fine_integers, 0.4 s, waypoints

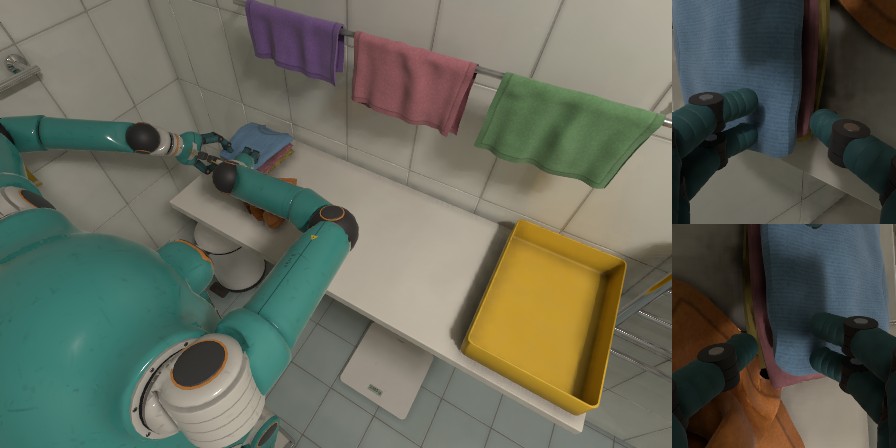R 510 228 923, 60 50 -62, 71 3 71, 30, tips 0 -24 146, 12 23 147, -12 23 147. L 503 320 923, 71 -17 -68, -70 -3 -72, 30, tips 0 24 146, 12 -23 147, -12 -23 147. Base. Camera 35 -438 1667, 48 37 -79, 58 -81 -2
51013,22774,92290,16403,21146,12606,2985,0,-2423,14580,1151,2253,14685,-1152,2290,14691,50313,32048,92281,-17596,18408,-9313,3022,0,2421,14588,1151,-2299,14677,-1152,-2323,14679,0,0,0

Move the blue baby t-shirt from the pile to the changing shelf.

50311,22692,93512,16689,21328,12397,4541,0,-3192,14578,1151,3060,14686,-1151,3095,14691,49611,32027,93539,-17863,18593,-9117,4506,0,3185,14593,1152,-3039,14686,-1152,-3056,14688,-3,13,1
